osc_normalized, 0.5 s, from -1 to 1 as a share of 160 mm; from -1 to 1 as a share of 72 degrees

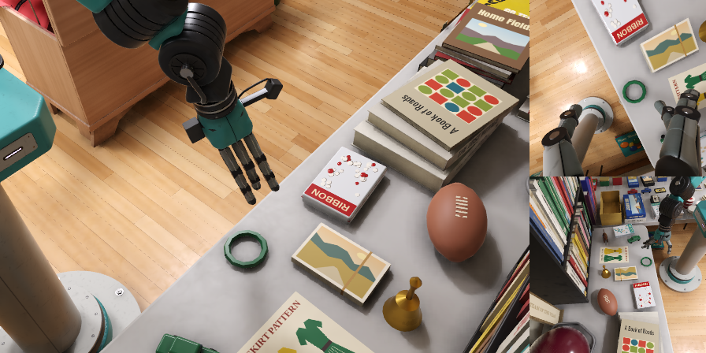R 480 301 178, 8 20 -98, 93 -37 0, 96, tips 0 -56 122, 19 82 112, 0 55 123, -19 82 112. Camera 858 -82 756, -42 50 -76, 77 64 -1

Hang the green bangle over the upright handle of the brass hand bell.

[0.127, -0.096, -0.282, 0.112, -0.114, -0.584, -0.82, 0.000, 0.000, 0.000, 0.000, 0.005, -0.006, 0.000, 0.000, 0.000, 0.000, 0.005, -0.006]
